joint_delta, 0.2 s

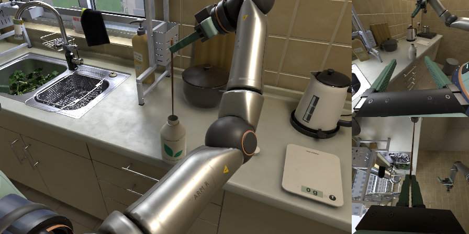R joints 91 20 -29 49 -86 103 134, 568 -116 407, 9 80 -59, -99 11 1, 4. L joints -3 38 58 143 -67 86 -10, 304 249 320, 62 -75 -24, -76 -65 5, 80. Torso joints 330. Camera -5 -370 666, 72 32 -61, 40 -92 -1

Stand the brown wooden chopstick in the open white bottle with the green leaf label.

R442518501559505479501496
